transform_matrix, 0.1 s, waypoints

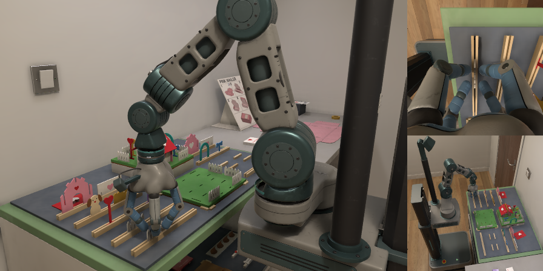R 341 239 55, 0 0 -100, 71 -71 0, 29, tips 0 -24 158, 24 0 157, 0 24 157, -24 0 157. Base. Camera -152 761 470, 54 -80 -27, -83 -56 0
matrix: 0.708 0.706 -0.003 0.341 0.706 -0.708 -0.003 0.239 -0.004 0.000 -1.000 0.055; gripper: 0.029; thumb: 0.000 -0.024 0.158; index: 0.024 0.000 0.157; middle: 0.000 0.024 0.157; ring: -0.024 0.000 0.157
base: 0.000 0.000 0.000

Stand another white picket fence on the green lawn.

matrix: 0.708 0.707 0.000 0.341 0.707 -0.708 0.002 0.240 0.001 -0.001 -1.000 0.042; gripper: 0.028
base: 0.001 0.000 0.000
